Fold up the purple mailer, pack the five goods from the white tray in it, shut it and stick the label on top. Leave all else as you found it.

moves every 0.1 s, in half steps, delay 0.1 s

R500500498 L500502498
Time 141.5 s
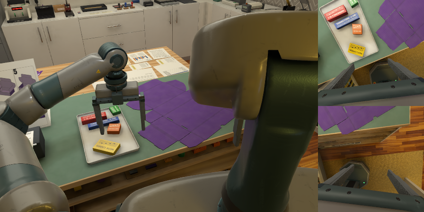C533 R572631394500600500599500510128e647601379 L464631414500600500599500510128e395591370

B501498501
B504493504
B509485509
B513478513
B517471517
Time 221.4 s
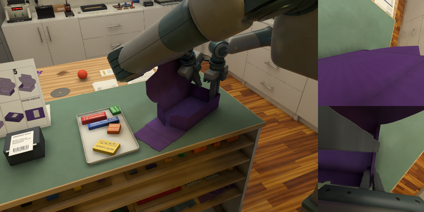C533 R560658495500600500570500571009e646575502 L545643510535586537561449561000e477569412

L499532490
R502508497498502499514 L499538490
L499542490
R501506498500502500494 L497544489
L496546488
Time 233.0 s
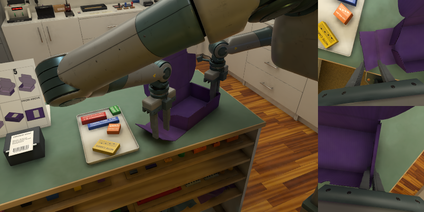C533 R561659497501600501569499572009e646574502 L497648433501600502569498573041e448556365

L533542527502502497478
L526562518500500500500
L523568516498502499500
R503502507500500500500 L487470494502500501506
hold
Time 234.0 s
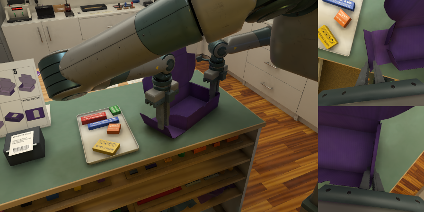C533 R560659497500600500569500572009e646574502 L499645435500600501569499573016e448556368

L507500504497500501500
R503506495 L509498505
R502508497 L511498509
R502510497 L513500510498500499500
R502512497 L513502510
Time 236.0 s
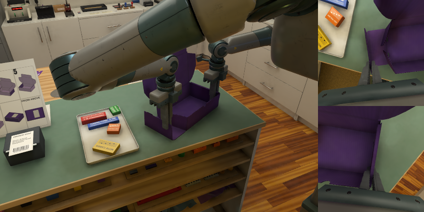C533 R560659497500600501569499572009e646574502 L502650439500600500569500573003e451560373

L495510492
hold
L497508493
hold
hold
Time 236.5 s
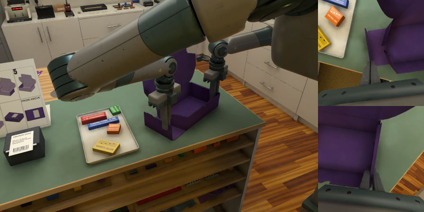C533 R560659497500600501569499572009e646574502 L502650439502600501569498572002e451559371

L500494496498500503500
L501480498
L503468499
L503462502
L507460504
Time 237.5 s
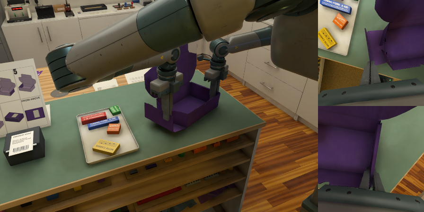C533 R561659498498600498569503572012e648574502 L504637441498600497569503573003e450555378

L543460545
L550468549
L557478556
L560486555508500495506
L550492545
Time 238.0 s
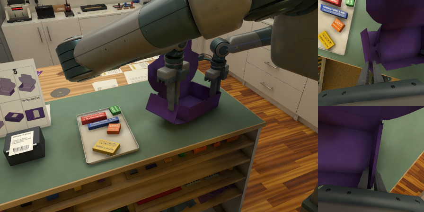C533 R561660498497600498569503572010e648574502 L513631450499600498569502572018e454555390

L525498520
L506490501
L495476490501500498500
L482462475
L470458458500500500491
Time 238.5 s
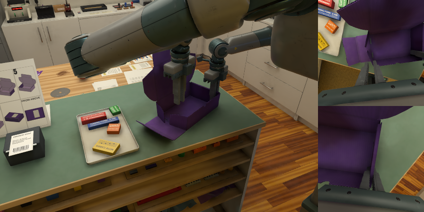C533 R561660497500600500569500572009e646574502 L515628453500600500569500573018e454553391

L452470437501500498500
L437488419502500497486
L427514408503500495500
L424534409506500494500
L433556419506500494500
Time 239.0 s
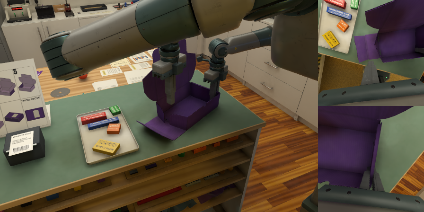C533 R561660497500600501569500572009e646574502 L501625436503600502569496572000e445548368

L447564433505500496500
L469552455
hold
hold
L503504499500500500500
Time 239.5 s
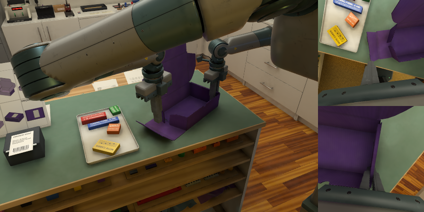C533 R560660497500600501569499572009e646574502 L494633428505600505569493572000e444548354

hold
hold
hold
L504506540498500503500
L504510582494500506500e518518616
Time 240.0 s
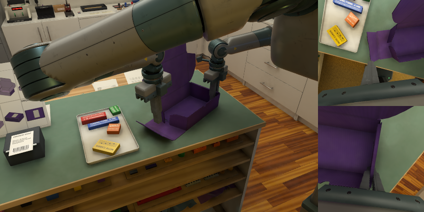C533 R560660497500600500569499572009e646574502 L494634429505600505569493573000e444548355

L506516616492500509500
L505524623492500509500
L502540616
L497554604
L499572579
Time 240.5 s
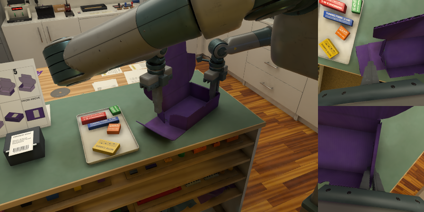C533 R560660497500600500569500572009e646574502 L494640454501600500569500573000e450553380

L504582554
L531564540507500507500
L556536539514500516500
L565512543520502521500
L559506546523502524500
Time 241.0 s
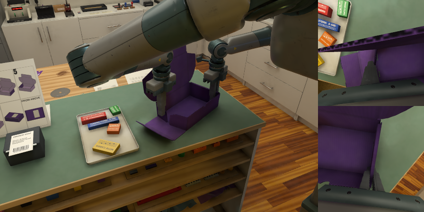C533 R560660497500600500569499572009e646574502 L502651466492599507569500572000e458561391

L539502552521500520500
L521500557517500515500
L502500558
L491498553504500505500
L484498542
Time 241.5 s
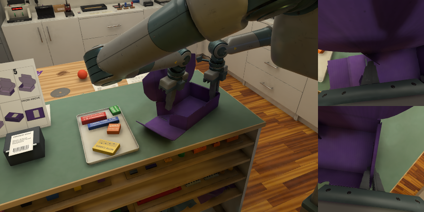C533 R560660497500600500569500572009e646574502 L505651477484598515569500572000e464564400

L482498529
L488500516
L497500505
L510502483
L520502460
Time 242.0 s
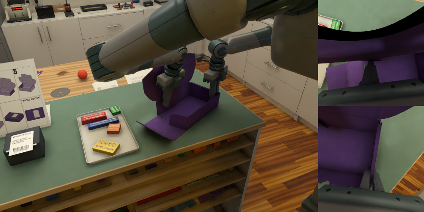C533 R560660497500600500569500572009e646574502 L503650480484597516569500573000e465563401

L518502436497500498500
L507502424491500492500
L484502427484500483500
L466502432480500479500
L466502425479500477500
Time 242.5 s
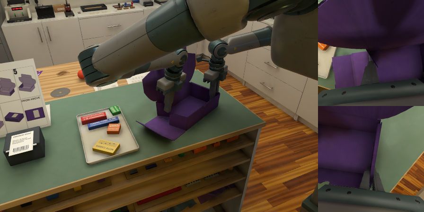C533 R560660497500600500569500572009e646574502 L501650466493599507569500573000e459562392

L483504410481500481500
L526502408487500487500
L561500423
L571498476
L560502528
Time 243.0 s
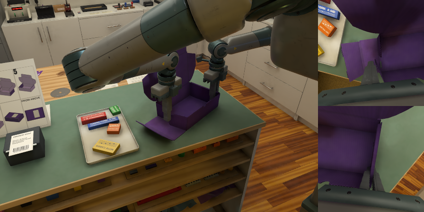C533 R560660497501600500569499572009e646574502 L508650452500600501569500573000e456562384

L546504554
L546504552
L556502532
L563500515
L563500501
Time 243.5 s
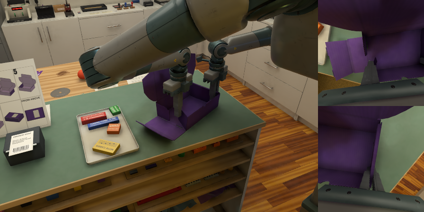C533 R560660497500600500569500572009e646574502 L518650460500600500569500573000e463565396

L556500492
L546502486
L537502483
L524502484
L510502492
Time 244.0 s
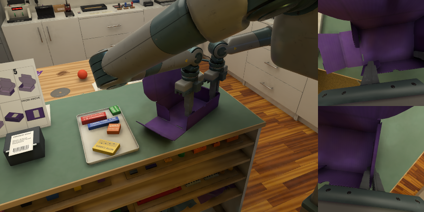C533 R560660497500600500569500572009e645574502 L527650458500600500569500573000e467568399

L485502502
L460502511
L437502511
L426502502
L431502479
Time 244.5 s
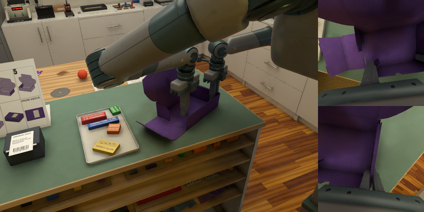C533 R560660497500600500569500572009e645574502 L518651460500600500569500573000e463565396

L442500457
L454486441
L461468434500500500520
L465448431
L467440435
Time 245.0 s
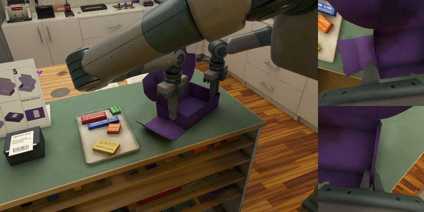C533 R560660497500600500569500572009e646574502 L507646449500600501569499573020e454560383

L479454454
L491476476
hold
hold
hold
